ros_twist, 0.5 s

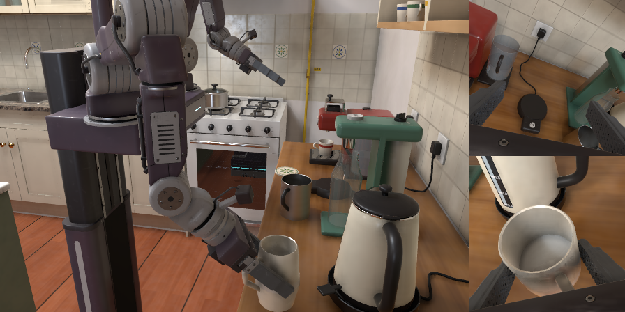R 437 -347 102, 65 27 -71, 38 -92 0, 83. L 364 345 356, 84 -21 -50, -9 -96 25, 110. Camera 474 -910 535, -19 92 -34, 98 20 0

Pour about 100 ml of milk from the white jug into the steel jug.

right_twist: {linear: {x: -0.084, y: 0.198, z: 0.004}, angular: {x: 0.00, y: -0.01, z: 0.45}}
right_gripper: {position: 0.073}
left_twist: {linear: {x: 0.000, y: 0.001, z: 0.000}, angular: {x: 0.00, y: 0.00, z: 0.00}}
left_gripper: {position: 0.110}
